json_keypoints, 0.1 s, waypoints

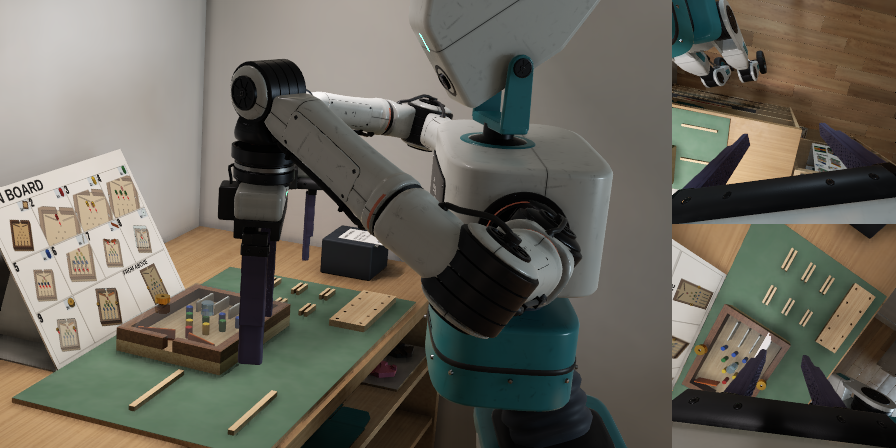R 368 -367 149, 0 1 -100, -100 -5 0, 64. L 359 361 289, 0 0 -100, 0 100 0, 128. Base. Camera 280 1494 733, 0 -96 -27, -100 -2 7
{"right": {"points": [367.8, -367.6, 269.0, 410.1, -364.9, 149.1, 325.9, -369.0, 148.9]}, "left": {"points": [358.7, 361.2, 409.0, 358.6, 435.1, 288.8, 358.8, 287.1, 289.1]}, "base": [0.0, 0.0, 0.000]}

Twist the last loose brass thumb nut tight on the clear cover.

{"right": {"points": [365.0, -378.6, 272.5, 406.9, -376.8, 152.4, 322.7, -380.9, 152.6]}, "left": {"points": [359.9, 361.3, 408.1, 359.8, 435.2, 288.1, 360.0, 287.2, 288.2]}, "base": [0.0, -0.2, 0.000]}
